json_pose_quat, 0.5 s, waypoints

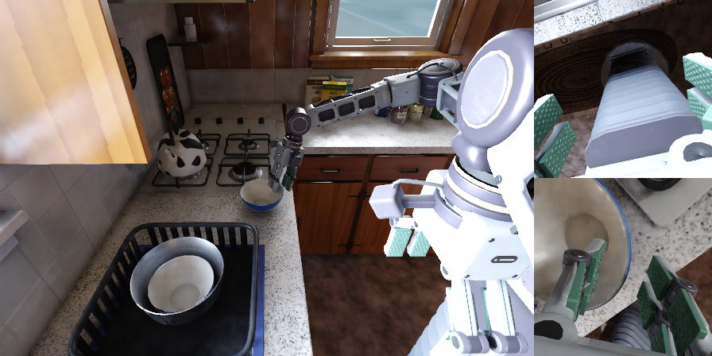R 486 -603 74, 22 12 -97, -85 -45 -26, 45. L 352 -7 356, 0 0 -100, 0 -100 0, 112. Camera 530 166 643, 0 -82 -58, -100 0 0
{"right": {"position": [0.486, -0.603, 0.074], "rotation": [0.111, -0.850, 0.511, -0.066], "gripper": 0.045}, "left": {"position": [0.352, -0.007, 0.356], "rotation": [0.001, -1.000, 0.000, 0.001], "gripper": 0.112}}

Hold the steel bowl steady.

{"right": {"position": [0.488, -0.603, 0.071], "rotation": [0.107, -0.850, 0.511, -0.065], "gripper": 0.000}, "left": {"rotation": [0.000, -1.000, 0.000, 0.001]}}
